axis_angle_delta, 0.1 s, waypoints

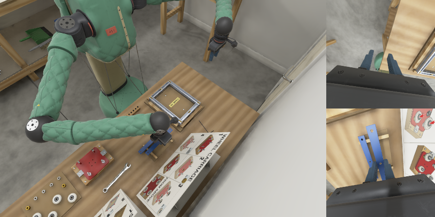R 797 -312 82, 0 0 -100, 100 -1 0, 19. L 692 271 152, -1 0 -100, -1 -100 0, 40. Base. Camera 1018 -549 974, -32 37 -87, 74 67 2

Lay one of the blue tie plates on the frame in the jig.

right position: -0.1 2.8 0.4; rotation: 0.94 -0.31 -0.13 0.4; gripper: 1.1
left position: 0.0 -0.1 0.0; rotation: 0.14 -0.93 -0.34 0.6
base: 0.0 0.0 0.0
